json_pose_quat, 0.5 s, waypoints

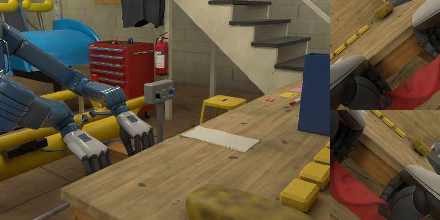R 564 -261 767, 10 -9 -99, 76 -63 13, 0, tips 22 61 175, 30 83 177, 6 82 178, -18 83 172, -39 83 155. L 700 -133 778, 8 -11 -99, -63 76 -14, 0, tips 21 -57 176, 30 -76 178, 5 -72 177, -18 -78 172, -39 -73 155. Camera 681 -1382 1345, 10 96 -28, 99 -11 -1
{"right": {"position": [0.564, -0.261, 0.767], "rotation": [0.061, 0.903, 0.425, 0.028], "gripper": 0.000, "thumb": [0.022, 0.061, 0.175], "index": [0.030, 0.083, 0.177], "middle": [0.006, 0.082, 0.178], "ring": [-0.018, 0.083, 0.172], "little": [-0.039, 0.083, 0.155]}, "left": {"position": [0.700, -0.133, 0.778], "rotation": [0.022, -0.340, 0.938, -0.065], "gripper": 0.000, "thumb": [0.021, -0.057, 0.176], "index": [0.030, -0.076, 0.178], "middle": [0.005, -0.072, 0.177], "ring": [-0.018, -0.078, 0.172], "little": [-0.039, -0.073, 0.155]}}

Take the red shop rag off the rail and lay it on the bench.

{"right": {"position": [0.564, -0.261, 0.778], "gripper": 0.001, "thumb": [0.022, 0.062, 0.175], "middle": [0.006, 0.081, 0.177]}, "left": {"thumb": [0.022, -0.067, 0.173], "index": [0.029, -0.068, 0.175], "middle": [0.006, -0.070, 0.176], "ring": [-0.018, -0.078, 0.173]}}
